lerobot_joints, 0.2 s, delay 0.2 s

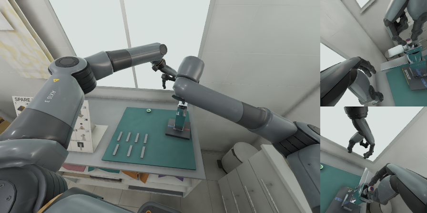R joints 71 35 -57 110 44 -105 86, 573 10 268, 0 0 -100, 98 -18 0, 4, tips 17 31 124, 25 59 125, 6 45 64, -14 42 57. L joints 92 50 -81 67 123 -58 -37, 706 107 248, 1 -1 -100, -40 92 -1, 56, tips 17 -10 124, 27 -83 125, 6 -83 125, -13 -40 67. Torso joints 646. Base. Head 15 43. Camera 131 22 607, 71 19 -68, 26 -97 0
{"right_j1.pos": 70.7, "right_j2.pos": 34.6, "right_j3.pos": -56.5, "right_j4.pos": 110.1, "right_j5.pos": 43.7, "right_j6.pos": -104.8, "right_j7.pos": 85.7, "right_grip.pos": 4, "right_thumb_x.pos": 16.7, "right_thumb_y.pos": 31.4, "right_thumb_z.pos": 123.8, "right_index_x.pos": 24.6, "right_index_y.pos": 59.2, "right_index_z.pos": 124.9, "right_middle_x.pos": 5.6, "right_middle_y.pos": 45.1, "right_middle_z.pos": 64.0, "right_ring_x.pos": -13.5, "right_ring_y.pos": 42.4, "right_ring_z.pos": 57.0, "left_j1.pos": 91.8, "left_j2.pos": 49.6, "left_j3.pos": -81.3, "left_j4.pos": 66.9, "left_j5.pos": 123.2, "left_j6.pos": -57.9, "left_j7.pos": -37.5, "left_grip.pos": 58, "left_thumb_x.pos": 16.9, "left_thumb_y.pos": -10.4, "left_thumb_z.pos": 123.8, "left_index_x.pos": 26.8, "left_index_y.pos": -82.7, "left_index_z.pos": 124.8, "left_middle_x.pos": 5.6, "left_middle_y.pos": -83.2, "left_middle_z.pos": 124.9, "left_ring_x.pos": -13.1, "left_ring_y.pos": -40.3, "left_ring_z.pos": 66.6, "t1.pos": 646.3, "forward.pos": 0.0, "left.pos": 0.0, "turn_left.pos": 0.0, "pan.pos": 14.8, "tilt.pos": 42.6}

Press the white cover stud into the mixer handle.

{"right_j1.pos": 70.2, "right_j2.pos": 34.7, "right_j3.pos": -56.2, "right_j4.pos": 110.5, "right_j5.pos": 43.6, "right_j6.pos": -104.5, "right_j7.pos": 86.1, "right_grip.pos": 0, "right_thumb_x.pos": 18.6, "right_thumb_y.pos": 38.3, "right_thumb_z.pos": 122.3, "right_index_x.pos": 23.6, "right_index_y.pos": 52.7, "right_index_z.pos": 122.8, "right_middle_x.pos": 5.6, "right_middle_y.pos": 45.1, "right_middle_z.pos": 64.2, "right_ring_x.pos": -13.5, "right_ring_y.pos": 42.9, "right_ring_z.pos": 56.7, "left_j1.pos": 91.9, "left_j2.pos": 49.6, "left_j3.pos": -81.3, "left_j4.pos": 66.9, "left_j5.pos": 123.2, "left_j6.pos": -57.9, "left_j7.pos": -37.4, "left_grip.pos": 59, "left_thumb_x.pos": 16.8, "left_thumb_y.pos": -10.8, "left_thumb_z.pos": 123.8, "left_index_x.pos": 27.3, "left_index_y.pos": -82.8, "left_index_z.pos": 124.8, "left_middle_x.pos": 5.6, "left_middle_y.pos": -83.7, "left_middle_z.pos": 124.9, "left_ring_x.pos": -13.1, "left_ring_y.pos": -40.6, "left_ring_z.pos": 66.6, "t1.pos": 646.3, "forward.pos": 0.0, "left.pos": 0.0, "turn_left.pos": 0.0, "pan.pos": 14.8, "tilt.pos": 42.6}
